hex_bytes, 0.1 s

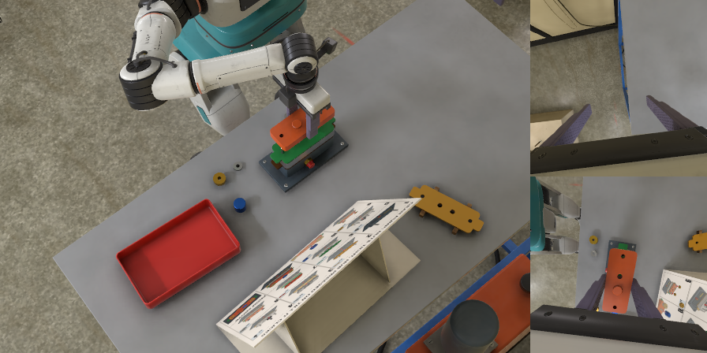R -4 1490 849, 0 100 0, 62 0 -78, 56. L 511 1504 1215, 0 100 0, -76 0 -65, 128. Base. Camera 2562, -5 90 43, 100 6 0

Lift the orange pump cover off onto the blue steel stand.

84A8227B4800800800A4C800800800800800800000800800800
